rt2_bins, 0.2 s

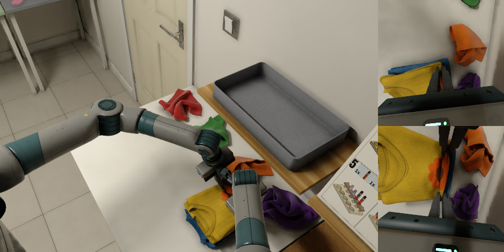R 780 -66 70, 25 7 -97, 97 1 25, 7. L 776 68 71, 25 -10 -96, 97 1 25, 8. Base. Camera 292 -443 1115, 37 58 -73, 84 -54 0

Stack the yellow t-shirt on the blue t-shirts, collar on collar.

0 130 129 127 128 125 127 246 132 130 127 128 125 127 245 128 128 128
